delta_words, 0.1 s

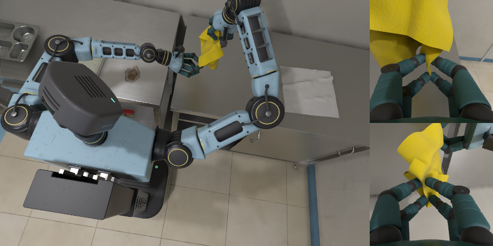R 171 598 581, -11 93 36, -98 -15 9, 0, tips 18 -18 129, 19 -2 128, -19 3 132, -19 -13 131. L 129 761 536, 95 31 -6, -6 -2 -100, 0, tips 19 -1 130, 19 -15 130, -19 -7 131, -19 3 131. Camera 1822, 9 93 35, 100 -9 0

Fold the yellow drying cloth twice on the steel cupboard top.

R right 48 up 12 away 15 tipaway 2 ccw 6t500516494i500479485m500469478r500529483 L right 1 up 51 tipnear 3 ccw 1 open 1t500482488i500530483m500530480r500471479
